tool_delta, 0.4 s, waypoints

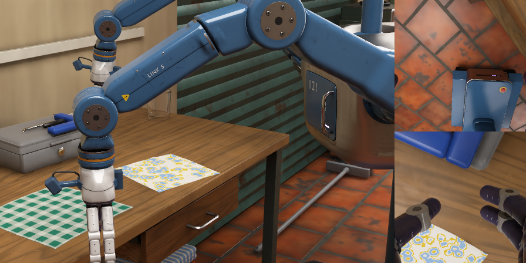R -255 440 1619, -13 99 9, 19 -7 98, 40, tips 0 -29 145, 12 28 147, -12 29 147. L -159 496 964, 0 100 0, -22 0 98, 126, tips 0 75 145, 12 -74 147, -12 -74 147. Camera 567, 0 29 96, 100 -1 0

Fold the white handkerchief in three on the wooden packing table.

R417480511507492439499t500500500i500500500m500500500 L501500500500500500500
